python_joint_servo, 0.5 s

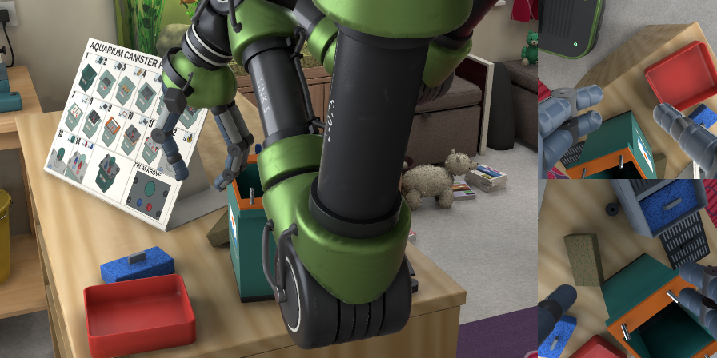R joints 15 31 85 12 -95 152, 617 -365 241, -28 -8 -96, -92 -26 29, 81, tips 0 -50 145, 12 48 147, -12 49 147. L joints -40 8 125 -32 -104 -144, 432 -1 291, 0 0 -100, 98 21 0, 40, tips 0 30 146, 12 -28 146, -12 -28 147. Torso joints 767. Base. Camera -134 695 672, 51 -76 -40, -83 -55 -2
right.servo_j([0.263, 0.533, 1.477, 0.201, -1.651, 2.653])
right.gripper.move(0.081)
right.move_thumb(0.000, -0.050, 0.145)
right.move_index(0.012, 0.048, 0.147)
right.move_middle(-0.012, 0.049, 0.147)
left.servo_j([-0.703, 0.148, 2.190, -0.561, -1.820, -2.512])
left.gripper.move(0.040)
left.move_thumb(0.000, 0.030, 0.146)
left.move_index(0.012, -0.028, 0.146)
left.move_middle(-0.012, -0.028, 0.147)
torso.move(0.767)
base.move(0.000, 0.000, 0.000)

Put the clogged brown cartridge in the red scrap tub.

right.servo_j([0.286, 0.493, 1.319, 0.209, -1.463, 2.591])
right.move_thumb(0.000, -0.049, 0.145)
left.gripper.move(0.041)
